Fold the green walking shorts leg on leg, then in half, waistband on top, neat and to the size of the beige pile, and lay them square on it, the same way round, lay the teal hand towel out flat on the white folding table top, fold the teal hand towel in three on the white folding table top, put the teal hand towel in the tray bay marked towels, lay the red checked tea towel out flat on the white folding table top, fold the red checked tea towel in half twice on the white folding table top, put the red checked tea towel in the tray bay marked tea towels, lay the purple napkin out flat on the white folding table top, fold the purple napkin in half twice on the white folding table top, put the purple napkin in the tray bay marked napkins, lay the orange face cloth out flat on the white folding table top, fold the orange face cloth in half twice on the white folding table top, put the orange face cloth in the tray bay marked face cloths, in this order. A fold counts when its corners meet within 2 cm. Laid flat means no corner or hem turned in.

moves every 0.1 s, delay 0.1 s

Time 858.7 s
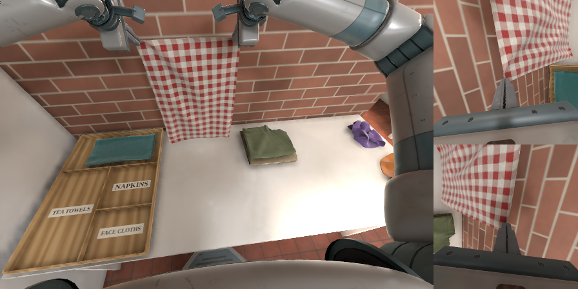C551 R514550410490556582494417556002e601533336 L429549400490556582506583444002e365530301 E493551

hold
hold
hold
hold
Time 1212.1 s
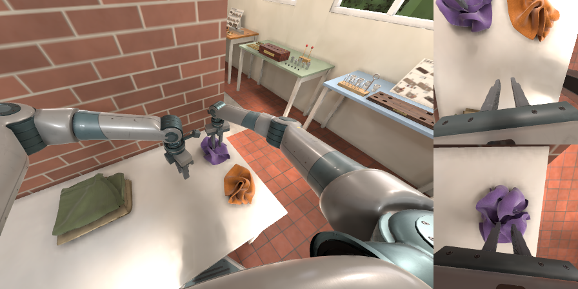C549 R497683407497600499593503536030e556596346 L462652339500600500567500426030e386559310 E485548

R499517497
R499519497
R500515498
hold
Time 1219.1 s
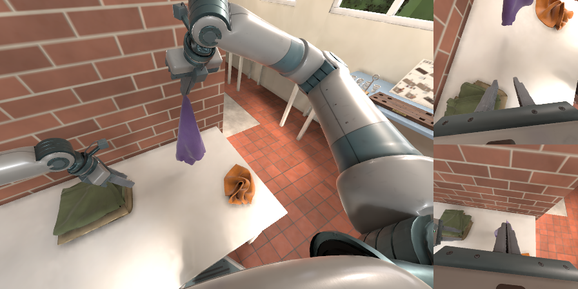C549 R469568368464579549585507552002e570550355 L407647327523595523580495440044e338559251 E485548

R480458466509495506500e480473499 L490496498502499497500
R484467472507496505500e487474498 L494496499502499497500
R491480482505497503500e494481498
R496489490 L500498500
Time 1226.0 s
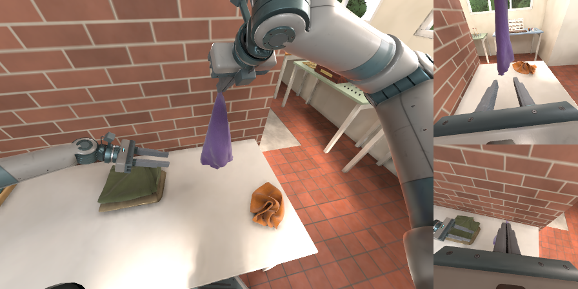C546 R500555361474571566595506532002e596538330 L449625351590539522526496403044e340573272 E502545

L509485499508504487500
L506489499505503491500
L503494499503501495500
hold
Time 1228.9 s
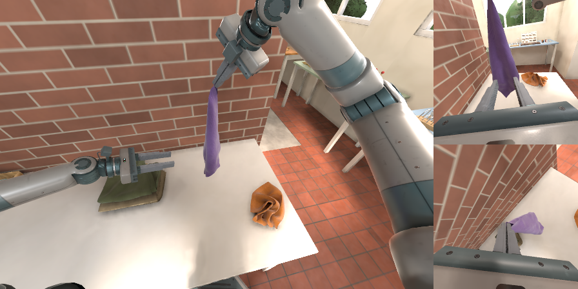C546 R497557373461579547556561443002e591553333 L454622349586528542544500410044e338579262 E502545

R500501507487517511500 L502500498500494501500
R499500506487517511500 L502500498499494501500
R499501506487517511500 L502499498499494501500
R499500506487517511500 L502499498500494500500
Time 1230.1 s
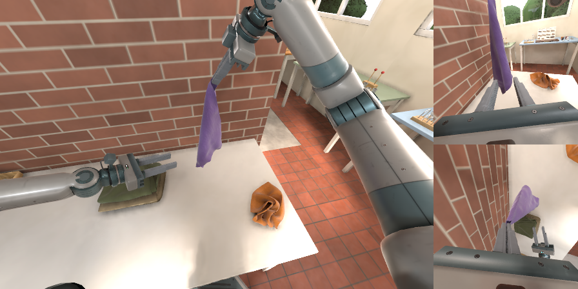C546 R496558380455582535497538408002e586559334 L454623348576531557560500420044e337569267 E502545

hold
hold
hold
hold
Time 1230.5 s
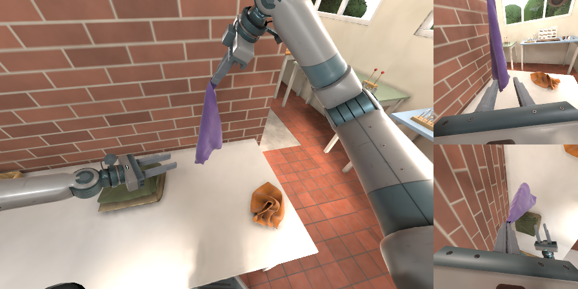C546 R496558380455582535495537407002e586559334 L454623348576531557560500420044e337569267 E502545

hold
R503499498 L502498499
hold
hold
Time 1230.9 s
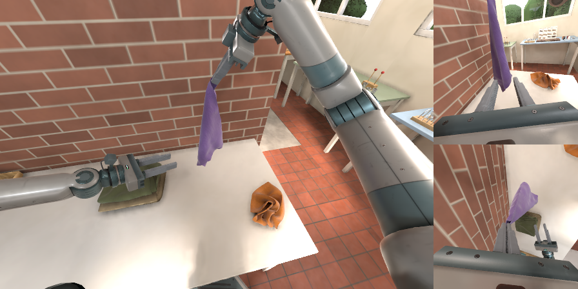C546 R496558380455582535495537407002e586559334 L454623348576531557560500420044e337569267 E502545

hold
hold
hold
hold
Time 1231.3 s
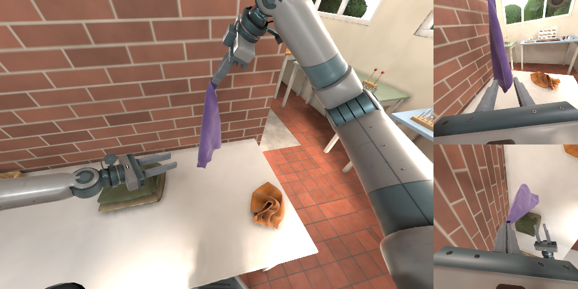C546 R496558380455582535495537407002e586559334 L454623348576531557560500420044e337568267 E502545

hold
hold
hold
hold
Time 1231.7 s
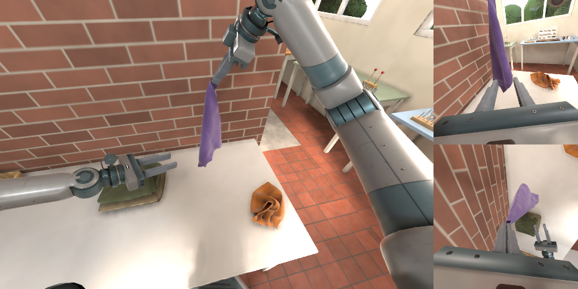C546 R496558380455582535495537407002e586559334 L454623348576531557560500420044e337568267 E502545

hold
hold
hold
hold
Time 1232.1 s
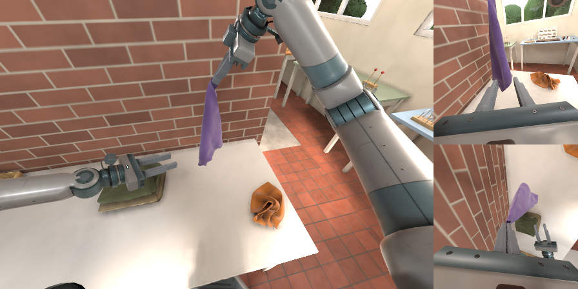C546 R496558380455582535495537407002e586559334 L454623348576531557560500420044e337568267 E502545

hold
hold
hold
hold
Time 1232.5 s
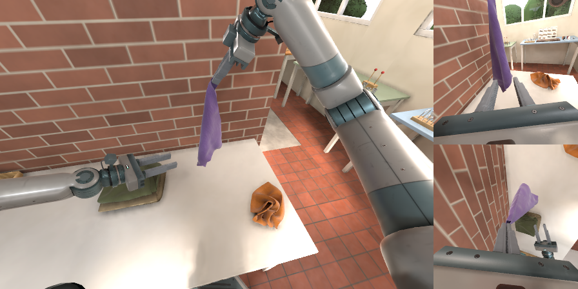C546 R496558380455582535495537407002e586559334 L454623348576531557560500420044e337568267 E502545

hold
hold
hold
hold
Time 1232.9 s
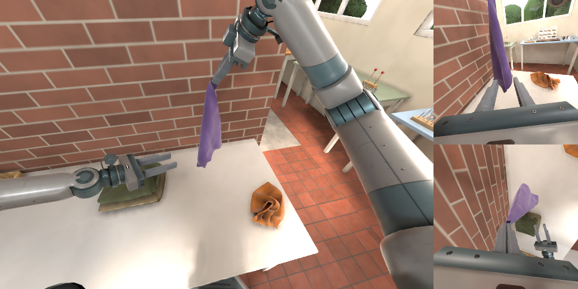C546 R496558380455582535495537407002e586559334 L454623348576531557560500420044e337568267 E502545

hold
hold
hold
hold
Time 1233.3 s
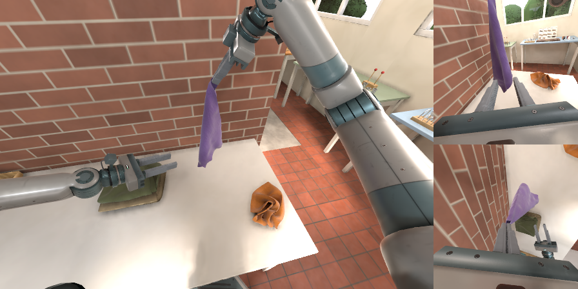C546 R496558380455582535495537407002e586559334 L454623348576531557560500420044e337568267 E502545

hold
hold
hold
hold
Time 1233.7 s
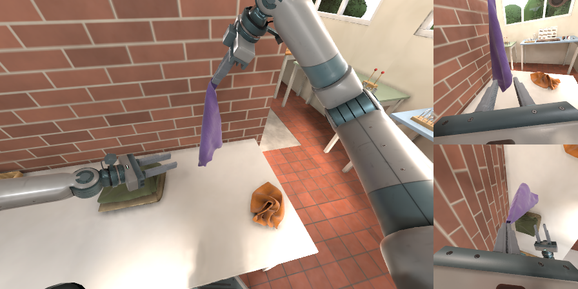C546 R496558380455582535495537407002e586559334 L454623348576531557560500420044e337568267 E502545

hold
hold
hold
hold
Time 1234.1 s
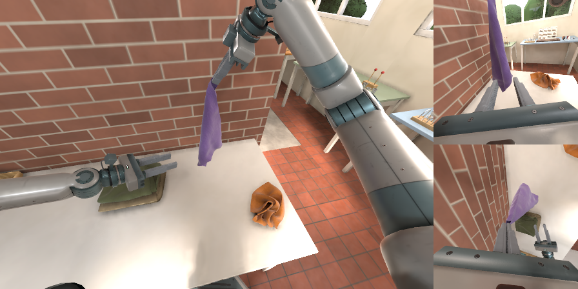C546 R496558380455582535495537407002e586559334 L454623348576531557560500420044e337568267 E502545

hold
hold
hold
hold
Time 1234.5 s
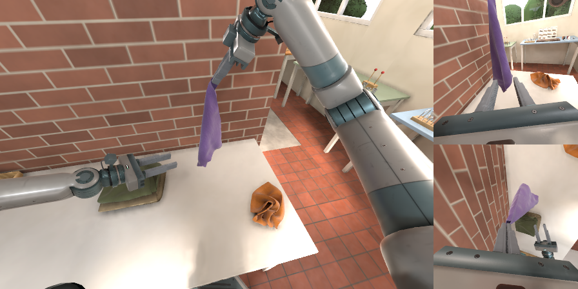C546 R496558380455582535495537407002e586559334 L454623348576531557560500420044e337568267 E502545

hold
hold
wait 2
R502500498496499502500
R502500498492498504500
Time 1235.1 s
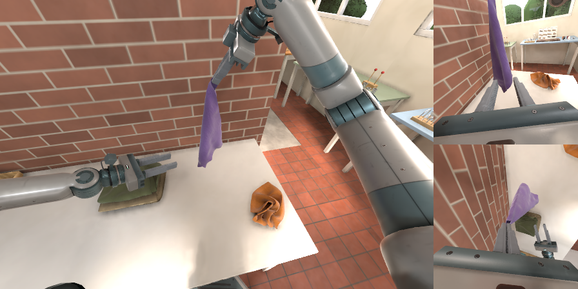C546 R496558380455582535495537407002e586559334 L454623348576531557560500420044e337568267 E502545

R503500498487496506500
R503499499484495507500
R502498498482494508500e494498502
R501498498481494507500e494492502
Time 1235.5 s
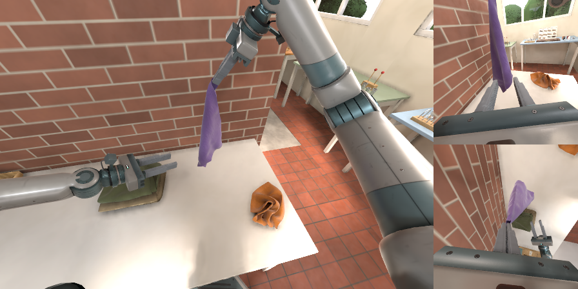C546 R496558380450583524497526403002e585560334 L454623348576531557560500420044e337568267 E502545

R500499498480494505500e495483502
R501499498480494502500e491475502
R501499498479494499500e485470503
R501498498480494498500e480469504
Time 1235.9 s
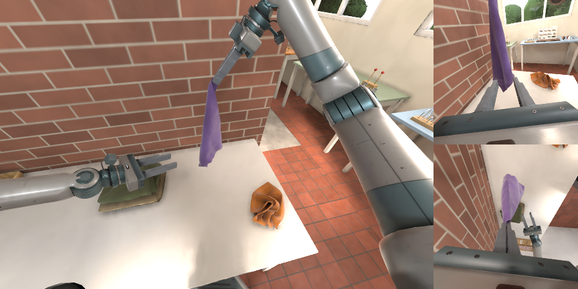C546 R496559380444583502503505400002e583556335 L454623348576531557560500420044e337569267 E502545

R501499498482495498500e480472503
R501498499486496498500e481477502
Re486485502
hold
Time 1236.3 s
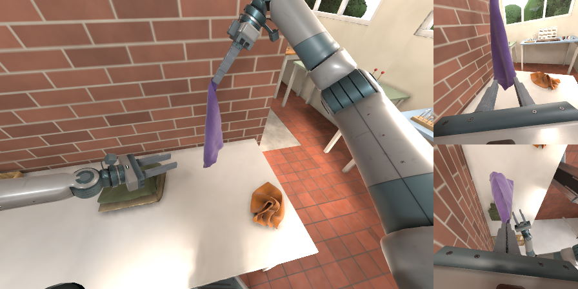C546 R496558380447582481509483402002e578546336 L455623348576531557560500420044e337568267 E502545

hold
L502499499
hold
hold
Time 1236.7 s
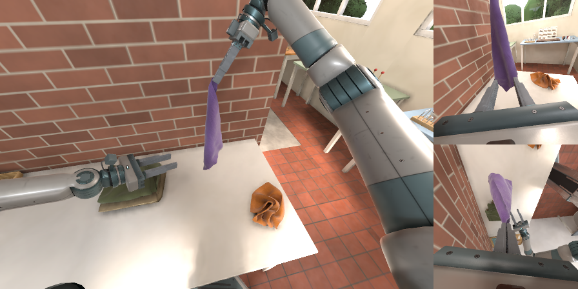C546 R496558380447582479509481402002e577546336 L455624348576531557560500420044e337569267 E502545

hold
R501499498499499501500
hold
hold
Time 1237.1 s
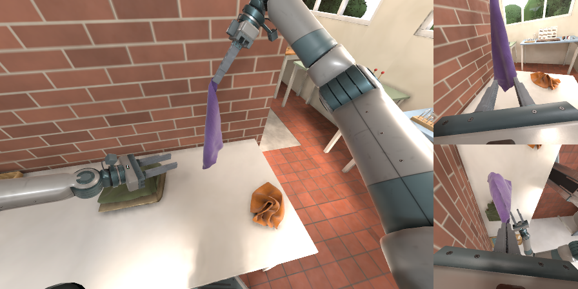C546 R496558380447582479509481402002e577546336 L455624348576531557560500420044e337569267 E502545

R502499498500500500500
hold
hold
hold
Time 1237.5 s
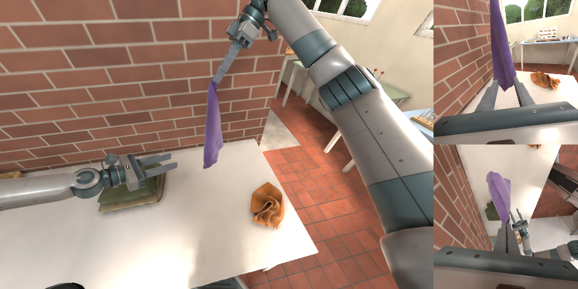C546 R496558380447582478510480403002e577546336 L455624348576531557560500420044e337569267 E502545

hold
hold
hold
hold
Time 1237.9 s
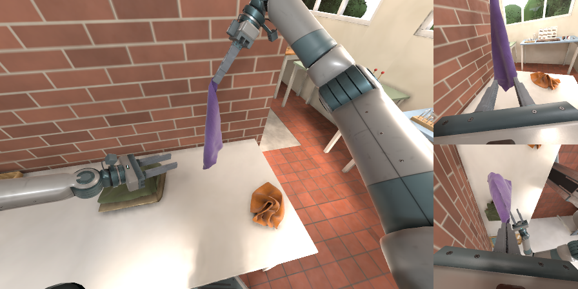C546 R496558380447582478510480402002e577546336 L455624348576531557560500420044e337569267 E502545

R501499498
hold
hold
hold
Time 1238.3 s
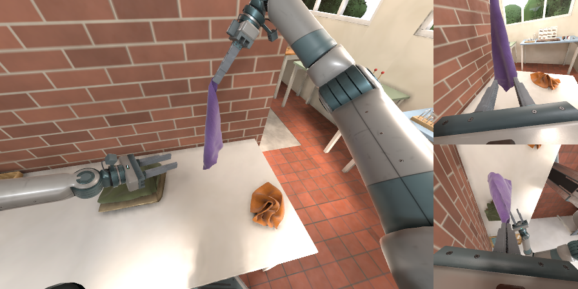C546 R496558380447582478510480402002e577546336 L455624348576531557560500420044e337569267 E502545

hold
hold
hold
hold
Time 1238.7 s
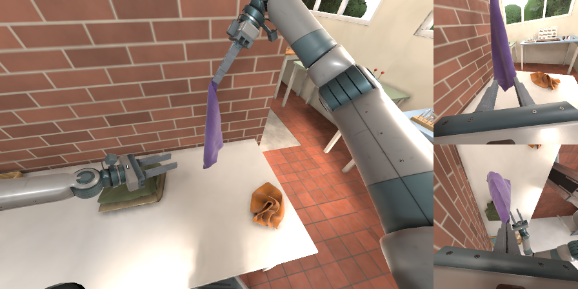C546 R496558380447582478510480402002e577546336 L455624348576531557560500420044e337569267 E502545

hold
hold
hold
hold
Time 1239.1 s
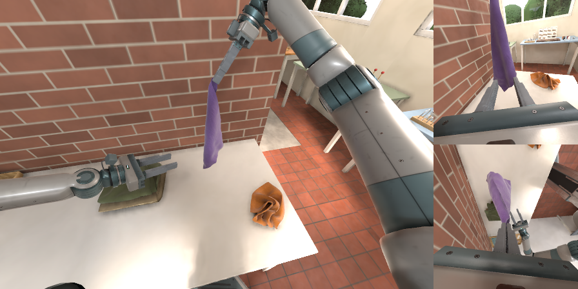C546 R496558380447582478510480402002e577546336 L455624348576531557560500420044e337569267 E502545

hold
hold
hold
hold
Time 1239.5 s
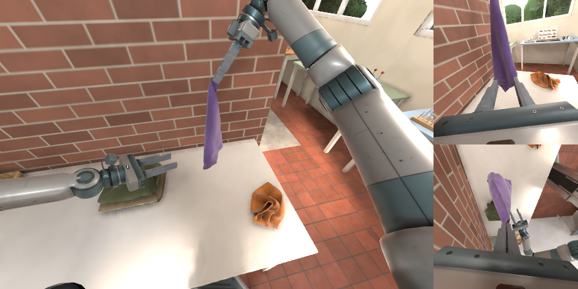C546 R496558380447582478510480402002e577546336 L455624348576531557560500420044e337569267 E502545

hold
hold
hold
R502499499503497501500e502494499 L501497500500501500500
R502498499507494502500e507491498 L500496501500503500500
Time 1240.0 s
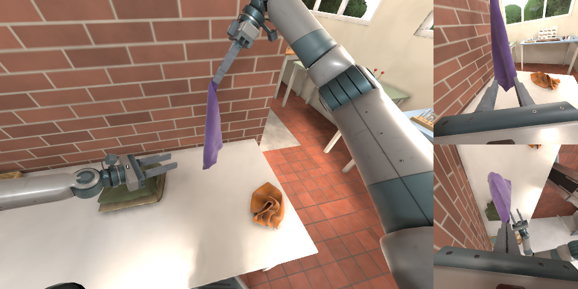C546 R496558380447582478510480402002e577546336 L455624348576531557560500420044e337569267 E502545

R502497498511490503500e510493497 L500494502501506500500
R502496498514488504500 L499495501501508500503
R502496497516486504500 L499496502500509500500
R502497498517485504500 L497497502500509500495
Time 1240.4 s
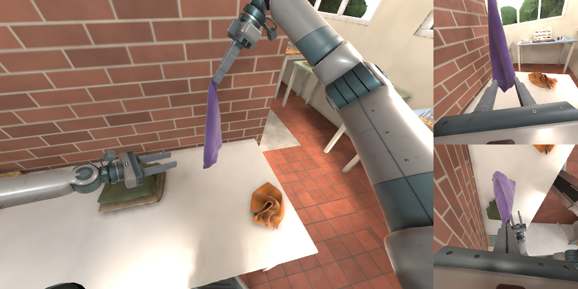C546 R496558380447583483522494403002e581544335 L454622349580531551554500416047e337572265 E502545

R502497497518484504500 L497497503500509501500e502523493
R502496497518484504500 L497497502500509500500e503522495
R502496497518484504500 L496497502500510500500
R502496497518485504500 L496496501500510500500
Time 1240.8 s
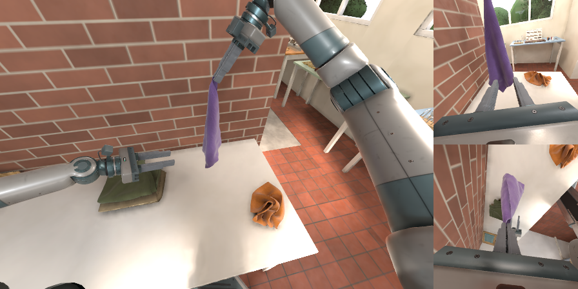C546 R497557379446583489536512408002e583545334 L453622350584531544546500411042e337576263 E502545

R501497498518485505500 L497496501500510500500
R501497498518485505500 L497497500500510500503
R501497498518484505500 L498498500500509500500
R501497498518484504500 L498498500500509500496
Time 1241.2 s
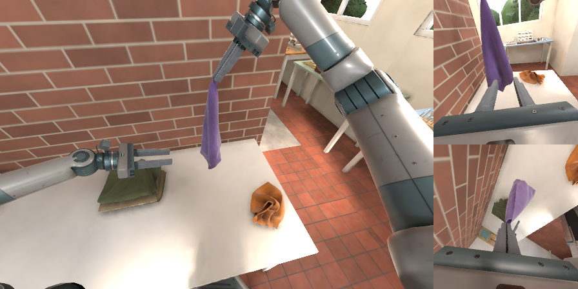C546 R497556379442582497551533421002e588548333 L451621350589531533535500406045e338580264 E502545

R501497498518484504500 L498498499500509500500
R500497498518485504500 L497499499500509500500
R501497497517485502500 L496500499499506503500
R501496498517484500500 L496502499497503506500
